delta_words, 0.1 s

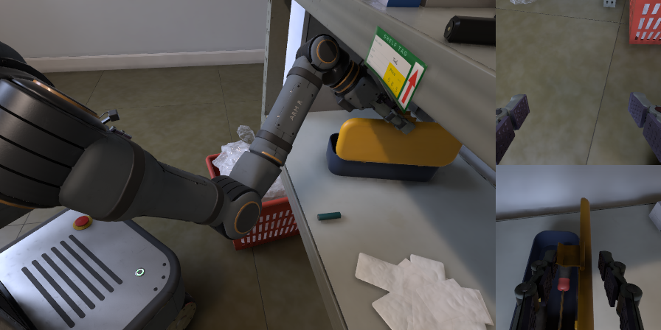R 327 326 533, 85 53 -8, -8 -3 -100, 48. L -358 592 746, 56 73 38, 43 13 -89, 106. Camera 871, 1 66 76, 100 -2 0

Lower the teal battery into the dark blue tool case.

R left 2 down 1 near 20 tipaway 10 cw 3 tipright 1 L right 0 tipaway 0
